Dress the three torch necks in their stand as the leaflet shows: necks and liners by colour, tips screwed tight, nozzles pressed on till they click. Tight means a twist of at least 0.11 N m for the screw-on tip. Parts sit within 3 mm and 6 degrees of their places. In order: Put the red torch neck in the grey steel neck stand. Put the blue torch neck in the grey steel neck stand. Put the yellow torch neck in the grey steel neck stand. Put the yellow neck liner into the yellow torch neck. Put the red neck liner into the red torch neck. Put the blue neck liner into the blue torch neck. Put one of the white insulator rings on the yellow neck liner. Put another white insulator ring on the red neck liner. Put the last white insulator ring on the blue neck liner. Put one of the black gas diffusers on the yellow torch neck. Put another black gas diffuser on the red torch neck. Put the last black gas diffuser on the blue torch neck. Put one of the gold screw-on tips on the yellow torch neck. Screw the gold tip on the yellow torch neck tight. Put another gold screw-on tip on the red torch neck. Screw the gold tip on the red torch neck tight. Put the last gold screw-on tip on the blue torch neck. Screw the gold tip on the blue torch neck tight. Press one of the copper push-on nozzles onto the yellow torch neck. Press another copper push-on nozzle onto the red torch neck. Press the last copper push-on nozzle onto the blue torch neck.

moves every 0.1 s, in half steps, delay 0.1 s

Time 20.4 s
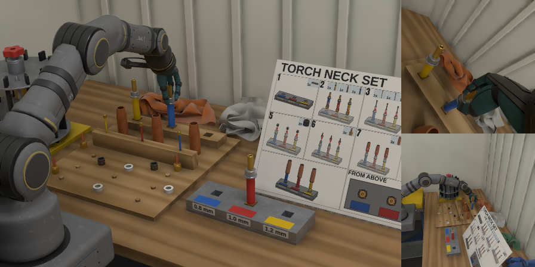C526 R474666649500600500534500594016t514527605i519556606m503554605e443598553

Rt500513496m501494498
Rt499513496i499493498m501494498
Rt499514496
Rt498514496
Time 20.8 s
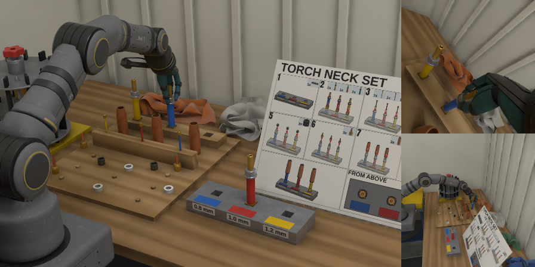C526 R474666649500600500534500594014t513528605i519556606m503554605e443598553

hold
hold
R500484500
R501466498
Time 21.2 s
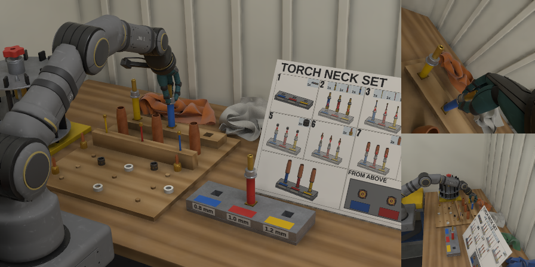C526 R474666649500600500534500594014t512528605i519556606m503554606e443597553

R504436491
R508412477
R519400449
R527402420501502502500
